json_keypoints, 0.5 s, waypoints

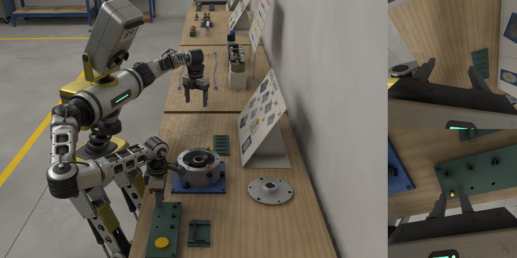R 386 -191 50, 0 0 -100, 44 -90 0, 30. L 234 358 154, 0 0 -100, 100 -7 0, 80. Base. Camera 1008 -1063 912, -43 76 -48, 88 48 -2
{"right": {"points": [386.5, -191.3, 169.8, 375.3, -168.6, 49.8, 397.5, -213.8, 49.8]}, "left": {"points": [233.7, 357.6, 274.4, 283.6, 354.5, 154.4, 183.8, 361.1, 154.4]}, "base": [0.0, 0.0, 0.000]}

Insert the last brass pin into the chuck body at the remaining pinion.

{"right": {"points": [386.3, -191.4, 162.4, 375.4, -168.7, 42.4, 397.5, -213.9, 42.4]}, "left": {"points": [233.8, 358.0, 274.2, 283.7, 354.9, 154.2, 183.9, 361.4, 154.2]}}
